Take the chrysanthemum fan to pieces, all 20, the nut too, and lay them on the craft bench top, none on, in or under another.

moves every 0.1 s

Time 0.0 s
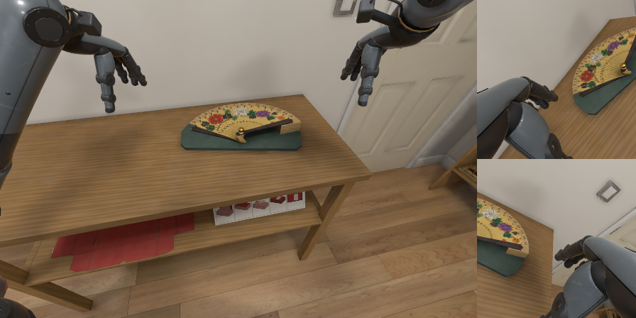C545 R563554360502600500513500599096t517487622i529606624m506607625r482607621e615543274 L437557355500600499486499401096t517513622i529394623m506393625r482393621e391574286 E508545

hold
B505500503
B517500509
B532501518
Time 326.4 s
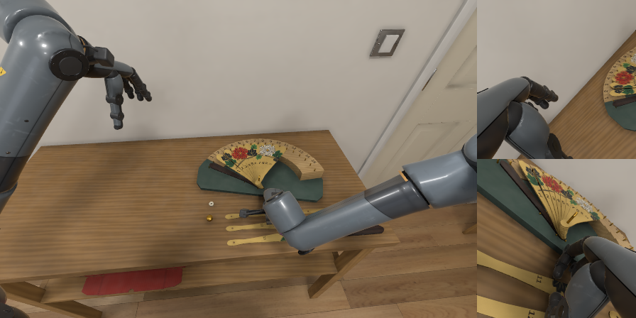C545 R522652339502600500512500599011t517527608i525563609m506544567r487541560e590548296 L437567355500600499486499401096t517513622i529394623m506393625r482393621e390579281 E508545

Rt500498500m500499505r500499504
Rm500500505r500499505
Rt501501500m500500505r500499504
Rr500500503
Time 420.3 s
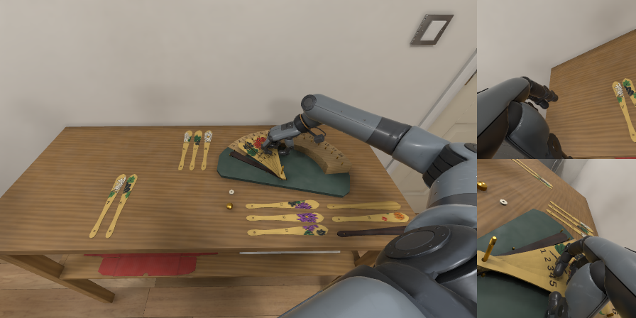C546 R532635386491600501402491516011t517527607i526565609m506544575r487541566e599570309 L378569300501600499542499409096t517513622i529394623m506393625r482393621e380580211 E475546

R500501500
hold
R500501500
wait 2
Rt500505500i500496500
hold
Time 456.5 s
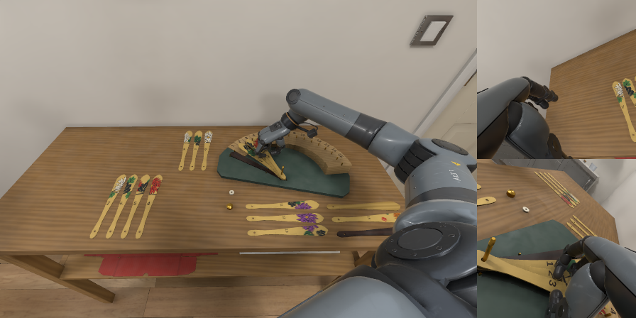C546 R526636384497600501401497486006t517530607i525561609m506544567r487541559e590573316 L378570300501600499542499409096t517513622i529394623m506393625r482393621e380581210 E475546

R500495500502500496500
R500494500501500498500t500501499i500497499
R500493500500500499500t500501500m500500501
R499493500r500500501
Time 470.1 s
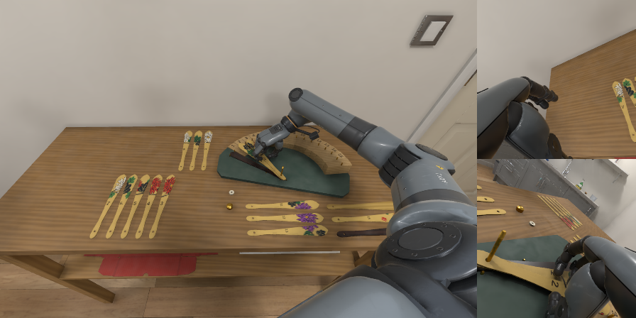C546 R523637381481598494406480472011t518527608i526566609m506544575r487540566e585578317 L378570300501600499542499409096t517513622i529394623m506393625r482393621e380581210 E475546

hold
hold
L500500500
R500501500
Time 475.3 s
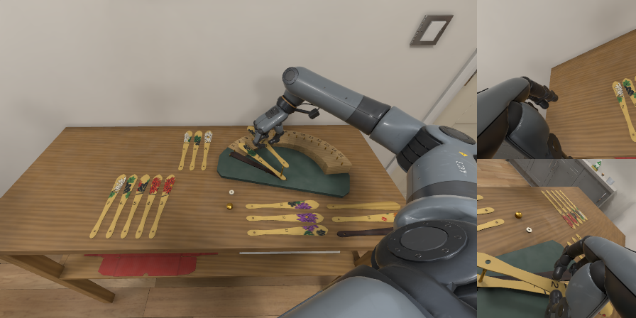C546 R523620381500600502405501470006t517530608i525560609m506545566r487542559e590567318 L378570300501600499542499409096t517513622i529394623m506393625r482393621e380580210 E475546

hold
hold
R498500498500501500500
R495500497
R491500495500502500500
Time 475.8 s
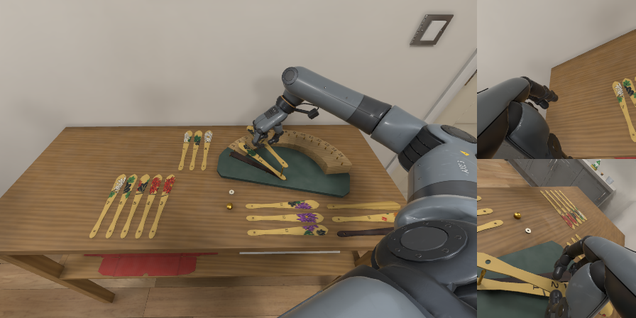C546 R522620381500600502404501471006t517530608i525560609m506545566r487542559e590567318 L378570300501600499542499409096t517513622i529394623m506393625r482393621e380580211 E475546

R486500492500503500500
R481500489500505500500
R477500487500506500500
R474500484499506500500
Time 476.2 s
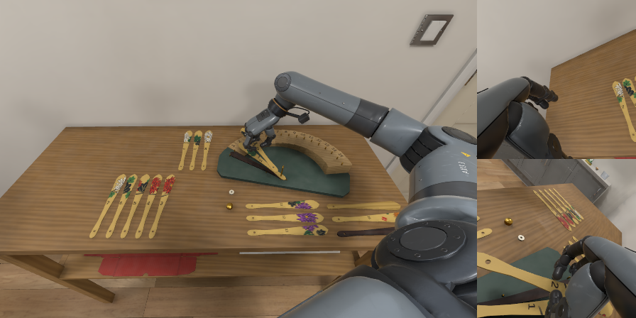C546 R514620376500600502402501478006t517530608i525560609m506545566r487542559e591567317 L378570300501600499542499409096t517513622i529394623m506393625r482393621e380580211 E475546

R472500483499507500500
R470500483499507500500
R471501483500507500500
R472503483500507501500
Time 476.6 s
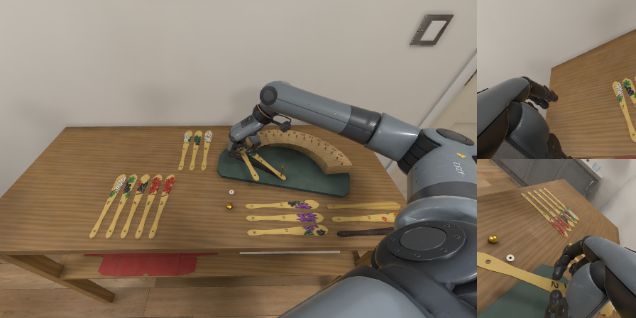C546 R501620368501600500401501488006t517530608i525560609m506545566r487542559e590569317 L378570300501600499542499409096t517513622i529394623m506393625r482393621e380580211 E475546

R474505484500506501500e496502502
R475506485499505500500
R474506485500505500500
R474508485500505500500
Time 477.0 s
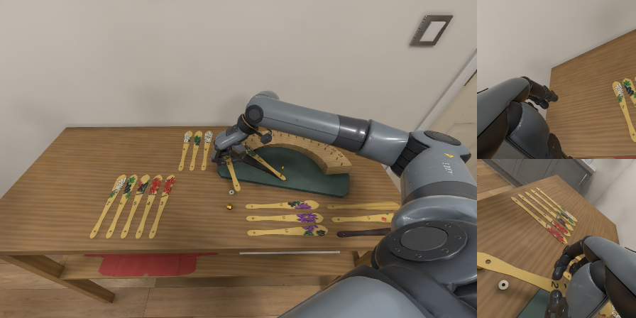C546 R490623362501600499400501497006t517530608i525560609m506545566r487542559e587571319 L378570300501600500542499409096t517513622i529394623m506393625r482393621e380581210 E475546

R474509485500505500500
R475508485500505500500
R475508485500505501500
R474509485500505501500
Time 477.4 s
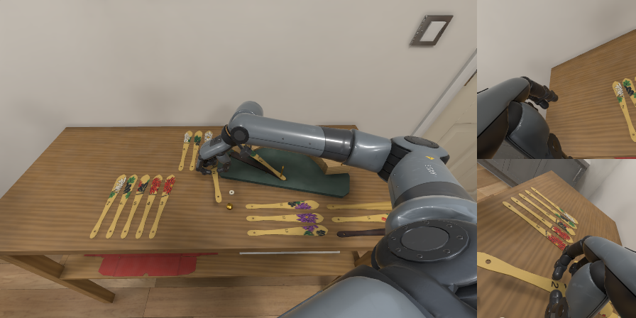C546 R478627355501600499400501504006t517530608i525560609m506545566r487542559e583576320 L378570300501600499542499409096t517513622i529394623m506393625r482393621e380581210 E475546

R474509485499504500500
R475508485500504500500
R475509485500505500500
R475509485500505500500
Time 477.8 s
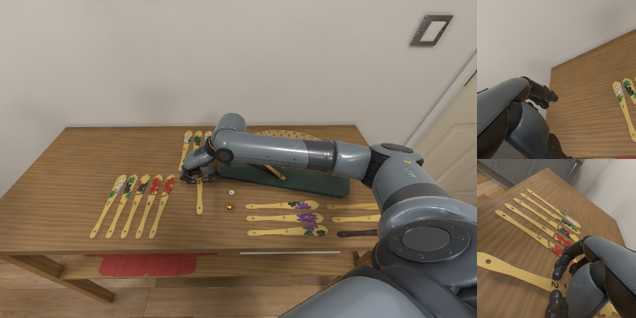C546 R467631348501600498401501511006t517530608i525560609m506545566r487542559e576581321 L378570300501600499542499409096t517513622i529394623m506393625r482393621e380581210 E475546

R476508486500505500500
R476508485500504500500
R477509486500504500500
R480509488500504500500
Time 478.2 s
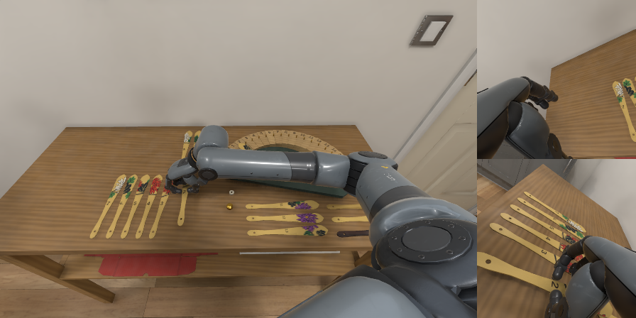C546 R456635342501600497402502518006t517530608i525560609m506545566r487542559e568587322 L378570300501600499542499409096t517513622i529394623m506393625r482393621e380581210 E475546

R484509490500503500500
R488509493500502501500
R492510496500502501500
R495509498
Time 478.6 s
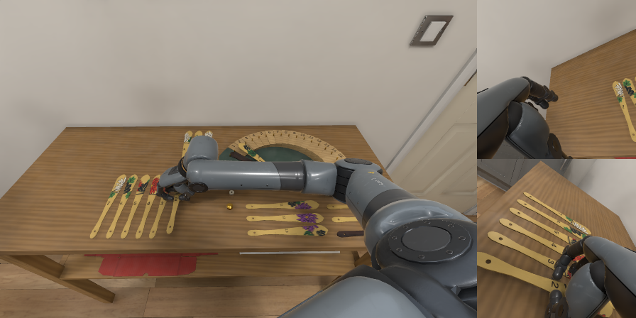C546 R451639339501600497402502522006t517530608i525560609m506545566r487542559e563591321 L378570300501600500542499409096t517513622i529394623m506393625r482393621e380581210 E475546

R498508499
R500507499
R500505500i500495497
R500503500
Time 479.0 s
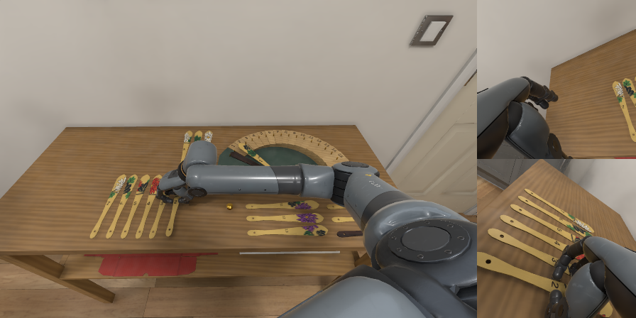C546 R450642338501600497403501522006t517530608i525560609m506545566r487542559e562593320 L378570300501600500542499409096t517513622i529394623m506393625r482393621e380581210 E475546

R500502500
hold
hold
R500501500t501503499i500497499
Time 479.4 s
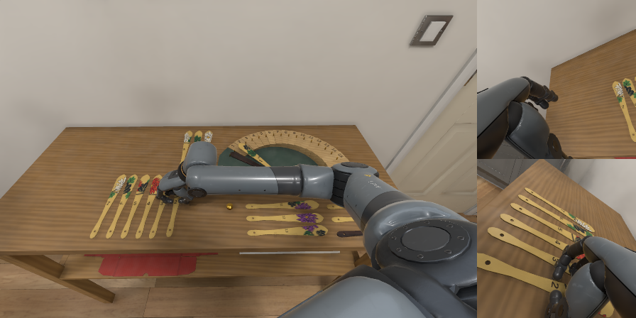C546 R450643338501600497403501522006t517530608i525559609m506545566r487542559e562593320 L378570300501600500542499409096t517513622i529394623m506393625r482393621e380581210 E475546

Rt500501500i500499500
Rt500499500i500501500
Rt500498500
Rt500497500i500502500
Rt500496500i500503500
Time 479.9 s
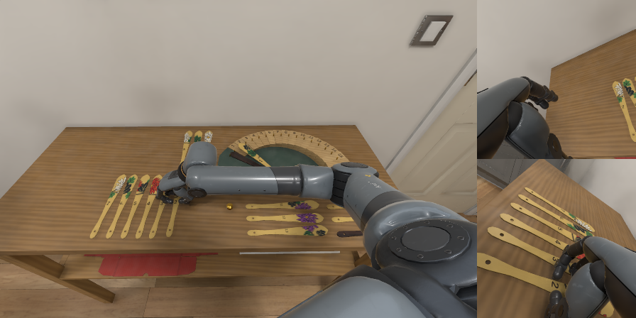C546 R450643338501600497403501522007t517529608i525560609m506545566r487542559e562593320 L378570300501600500542499409096t517513622i529394623m506393625r482393621e380581210 E475546

Rt500496501i500504500
Rt500496501
hold
Rt500498500
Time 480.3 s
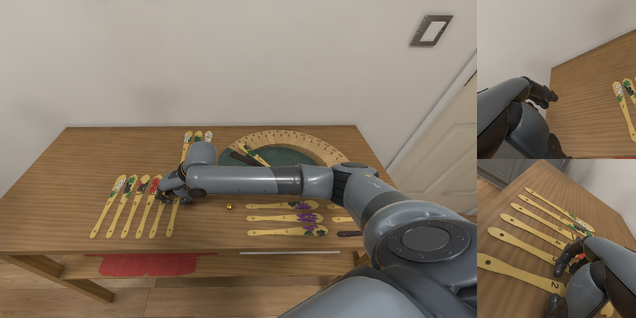C546 R450643338501600497403501522014t517524608i526564609m506545566r487542559e562593320 L378570300501600500542499409096t517513622i529394623m506393625r482393621e380581210 E475546

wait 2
R500498500
R500495500
R501491500t500502500i500501500m500499503r500499502
R502488501t500503500m500499505r500499505
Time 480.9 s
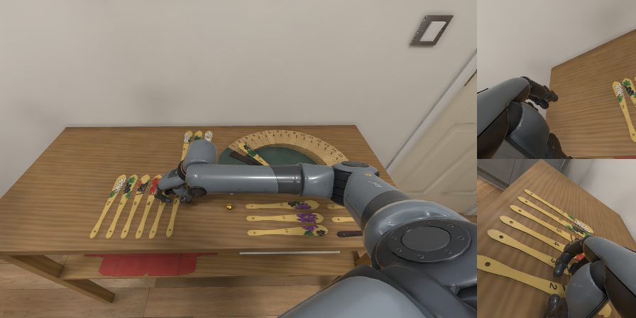C546 R450641338501600497403501522014t517524608i526565609m506544566r487542559e562592320 L378570300501600500542499409096t517513622i529394623m506393625r482393621e380581210 E475546

R507486503500498500500m500500506r500499506
R512484507500496501500m500500505r500499505e512485506
R521483513500494501500m500500504
R529483517500491502500r500500502
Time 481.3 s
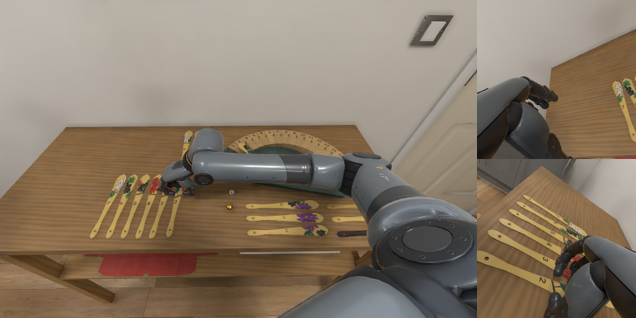C546 R455634342500600497401500517011t517527608i526565609m506544573r487540565e568586322 L378570300501600500542499409096t517513622i529394623m506393625r482393621e380581210 E475546

R535483519500490502500
R536484520500489502500
R535484520500489502500
R535484521500489502500
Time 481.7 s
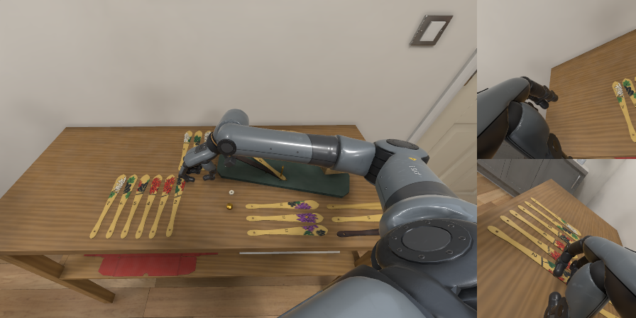C546 R471627350497600498400497501011t517527608i526565609m506544574r487540566e579577321 L378570300501600500542499409096t517513622i529394623m506393625r482393621e380581210 E475546

R536485521500489502500
R537487522499489502500
R538492522499489502500
R539496522500488502500
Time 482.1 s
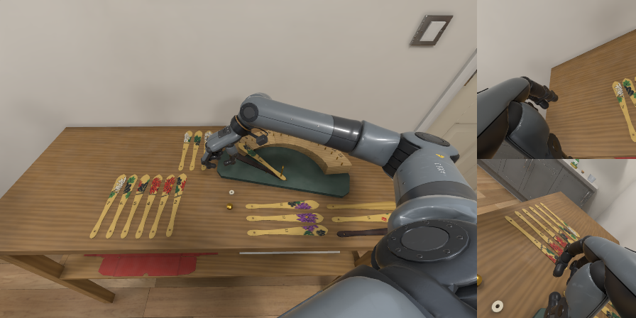C546 R487621360493600497401493484011t517527608i526565609m506544574r487540566e586572319 L378570300501600500542499409096t517513622i529394623m506393625r482393621e380581210 E475546

R540499522500488502500
R540501523500488502500
R539502523500488502500
R539503522500488502500
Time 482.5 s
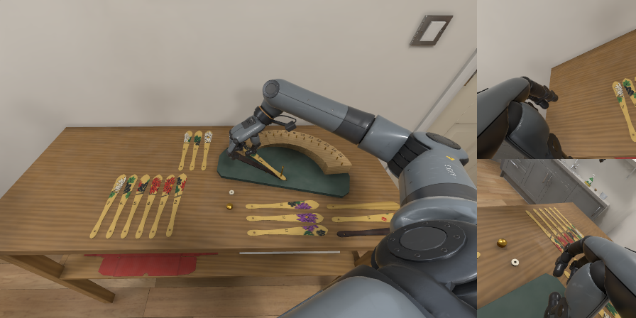C546 R504621370490599496406489466011t517527608i526565609m506544574r487540566e587572318 L378570300501600500542499409096t517513622i529394623m506393625r482393621e380581210 E475546

R536504520500490502500
R530505517500491501500
R522507512500493501500
R514510509500495500500
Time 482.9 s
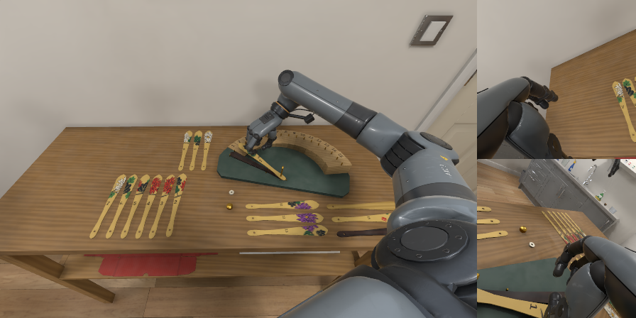C546 R517623377487599495412486454011t517527608i526565609m506544574r487540566e585573320 L378570300501600500542499409096t517513622i529394623m506393625r482393621e380581210 E475546

R507513504
R502514501
R501515500e498502501
R500514500
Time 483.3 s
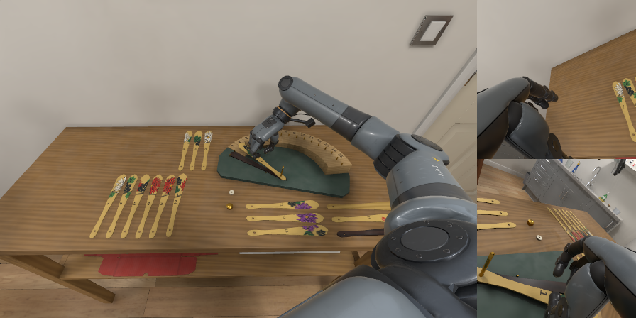C546 R519630378488599494413486452011t517527608i526565609m506544574r487540566e583574321 L378570300501600500542499409096t517513622i529394623m506393625r482393621e380581210 E475546

R500512501
R500512500
R501508500
R500505500
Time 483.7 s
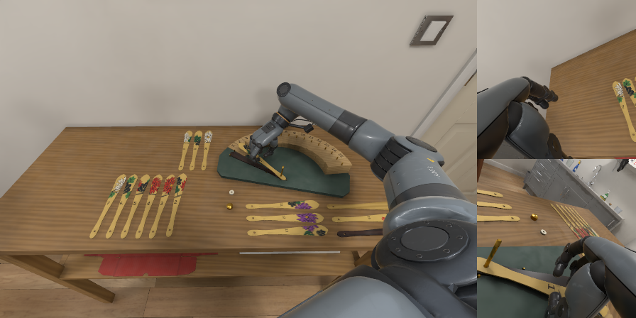C546 R519634378488599494413486452011t517527608i526565609m506544574r487540566e582576320 L378570300501600499542499409096t517513622i529394623m506393625r482393621e380581210 E475546

hold
hold
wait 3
R500501500
R500503500
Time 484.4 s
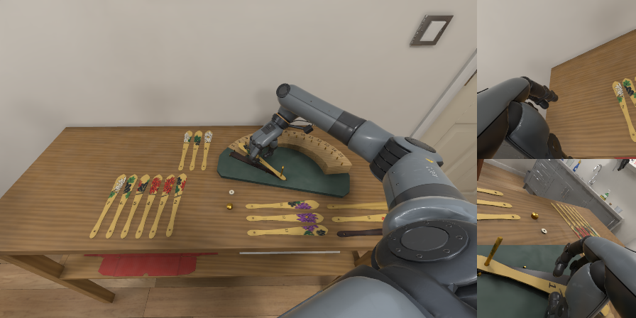C546 R519635379488599495413487452011t517527608i526565609m506544574r487540566e581576321 L378570300501600500542499409096t517513622i529394623m506393625r482393621e380581210 E475546

R500504500
R500504500
R500503500
R500502500
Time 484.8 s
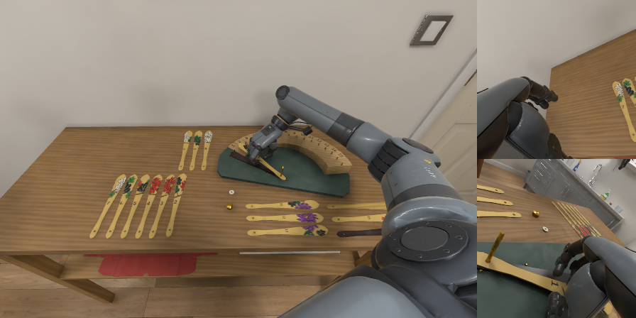C546 R519637379488599494413487452011t517527608i526565609m506544574r487540566e581577321 L378570300501600499542499409096t517513622i529394623m506393625r482393621e380581210 E475546

R500502500
hold
hold
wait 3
R500499499
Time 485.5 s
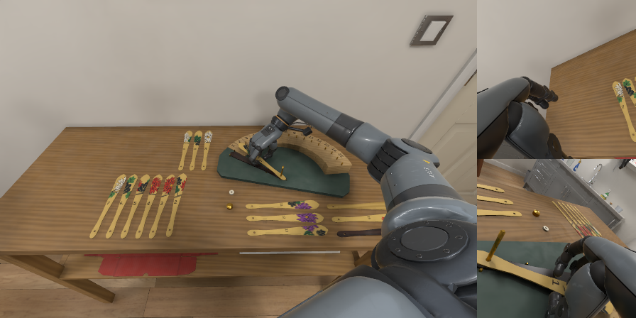C546 R519637379488599495413487452011t517527608i526565609m506544574r487540566e580577321 L378570300501600500542499409096t517513622i529394623m506393625r482393621e380581210 E475546

hold
R501499500
hold
hold
Rt500503500i500497500
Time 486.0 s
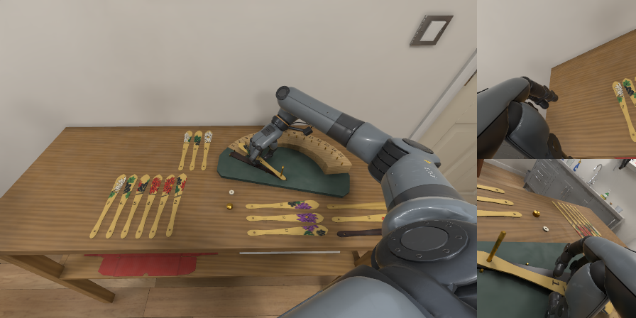C546 R519637378488599495413487452011t517527608i526565609m506544574r487540566e581577320 L378570300501600499542499409096t517513622i529394623m506393625r482393621e380581210 E475546

Rt500505500i500495500
Ri500495500
Ri500495500
Rt500498499i500499499
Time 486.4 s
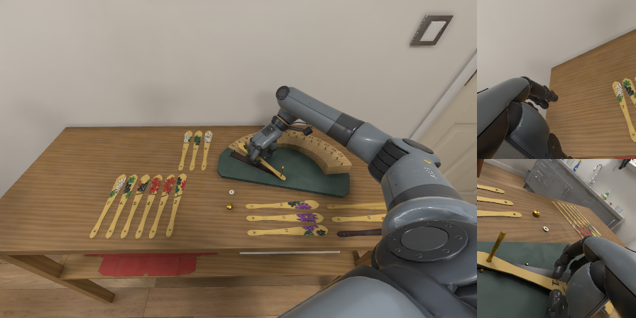C546 R519637379488599495413487452005t517531608i525561610m506544574r487540566e581577321 L378570300501600500542499409096t517513622i529394623m506393625r482393621e380581211 E475546

Rt501500498i500497498m500500499r500500499
Rm500500497r500500497
Rt501503499i500497499
Rt500503500m500500497r500500497
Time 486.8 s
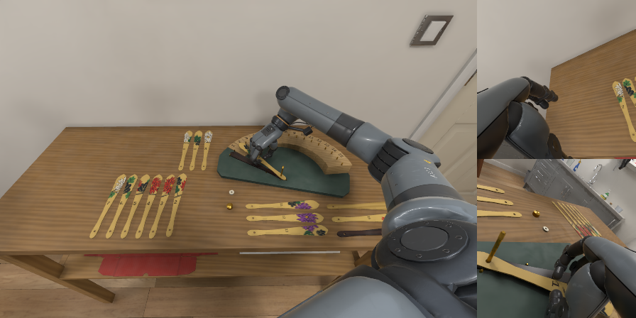C546 R519637379488599495413487452006t518530607i525560609m506544572r487540564e581577321 L378570300501600500542499409096t517513622i529394623m506393625r482393621e380581210 E475546

Ri500496499m500500497r500500497
Rm500500497r500500497
R500501500501500499500t500503499m500500497r500500497
R500500500502500498500m500500497r500501498
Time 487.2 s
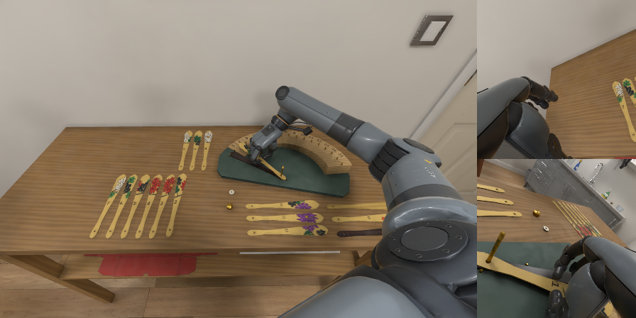C546 R519637379489599496413488452006t517530607i525560609m506544568r487541560e581577321 L378570300501600500542499409096t517513622i529394623m506393625r482393621e380581211 E475546

R500499499502500497500
R499498499503500495500
R498497500504500494500
R499496500503500494500
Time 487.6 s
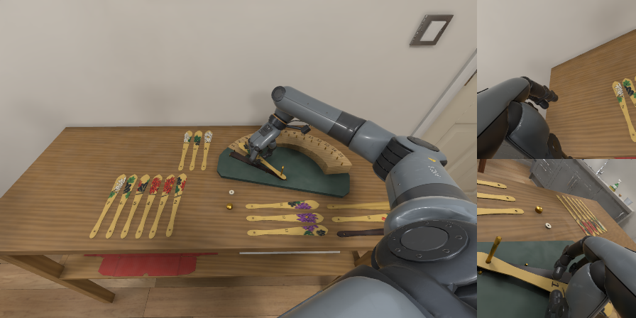C546 R519636378496600500412497452005t517530607i525560609m506544566r487541559e582576320 L378570300501600499542499409096t517513622i529394623m506393625r482393621e380581210 E475546

R500495500502500496500
R500494500502500498500
R500494499501500499500
R501494499
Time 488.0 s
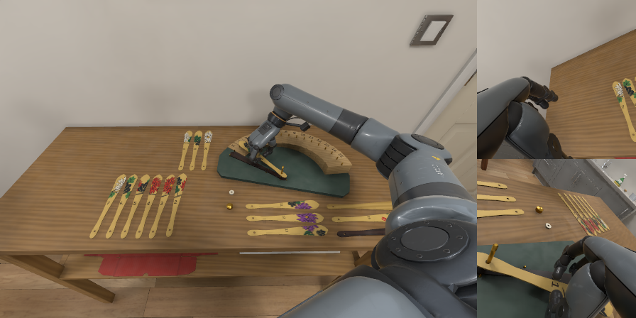C546 R519634378500600502412501452005t517530607i525560609m506544566r487541559e583574320 L378570300501600499542499409096t517513622i529394623m506393625r482393621e380581210 E475546

R500494500
R500495500
R500496500
hold
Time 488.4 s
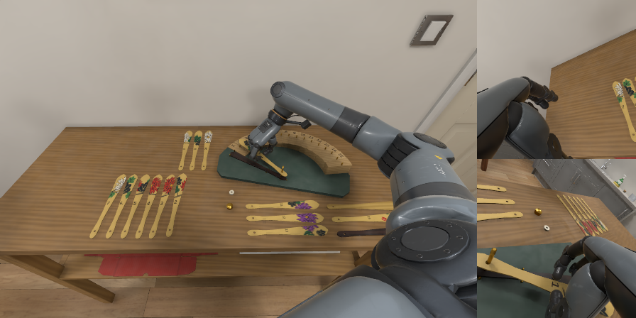C546 R519632378499600502412501452005t517530607i525560609m506544566r487541559e584573320 L378570300501600500542499409096t517513622i529394623m506393625r482393621e380581210 E475546

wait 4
R499500500
hold
R499500500
hold
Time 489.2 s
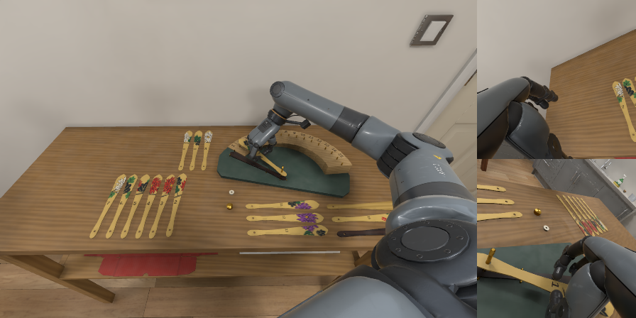C546 R519632378499600502412501452005t517530607i525560609m506544566r487541559e584573320 L378570300501600500542499409096t517513622i529394623m506393625r482393621e380581210 E475546

R500500500
hold
R500499500
R500497500
R500495500
R500494500
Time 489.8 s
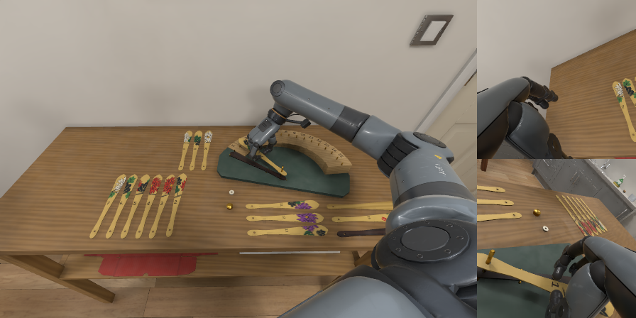C546 R519631379499600502412501452005t517530607i525560609m506544566r487541559e584573320 L378570300501600499542499409096t517513622i529394623m506393625r482393621e380581210 E475546

R500494500
R500494500
R500494500
R500494500
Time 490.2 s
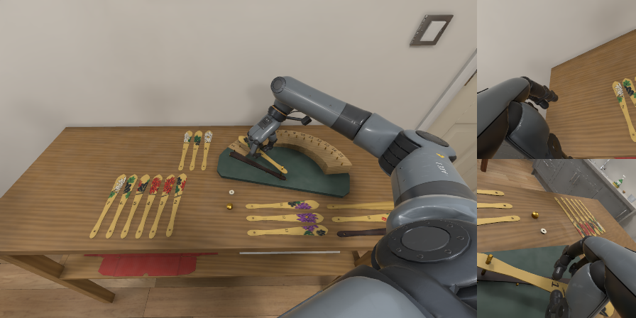C546 R519628379499600502412501452005t517530607i525560609m506544566r487541559e584572320 L378570300501600499542499409096t517513622i529394623m506393625r482393621e380581210 E475546

R500494499
R501494499i500496497r500501499
R501494500
R500494500
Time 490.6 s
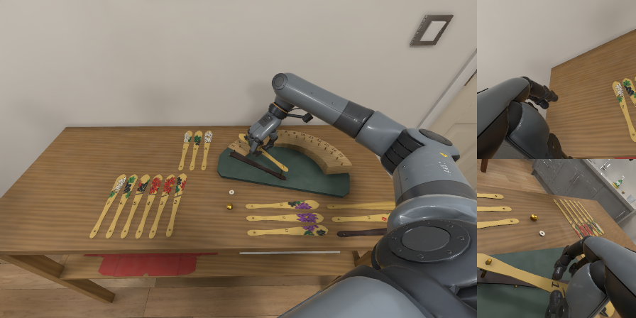C546 R519625378499600502412501452006t517530608i525559609m506544566r487542559e585571320 L378570300501600500542499409096t517513622i529394623m506393625r482393621e380581210 E475546

R500494500
R500493500
R500492500
R500492500e501493501
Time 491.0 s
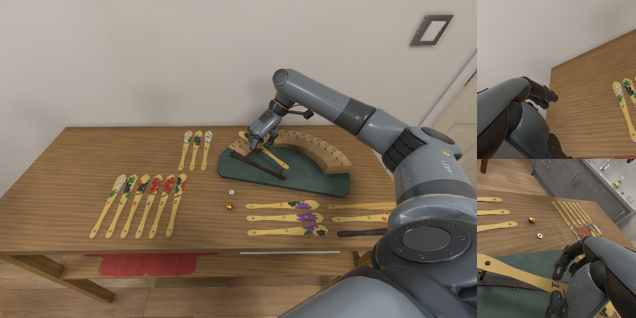C546 R519622378499600502412501452006t517529608i525559608m506544566r487542558e585570321 L378570300501600499542499409096t517513622i529394623m506393625r482393621e380581210 E475546

R500493500
R500494500
hold
R500499500
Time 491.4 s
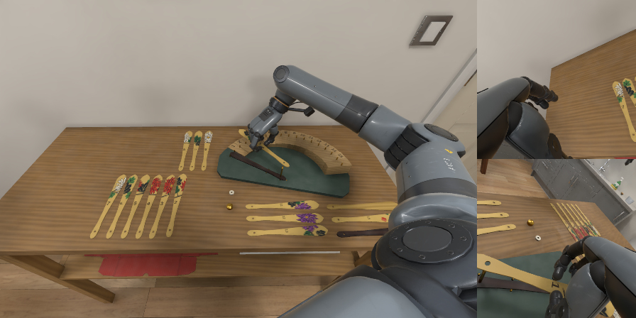C546 R519621379499600502412501452006t517529608i525559608m506544566r487542558e585568321 L378570300501600500542499409096t517513622i529394623m506393625r482393621e380581210 E475546

hold
hold
R498500498500501500500
R496500497500502500500
R492500494500503500500
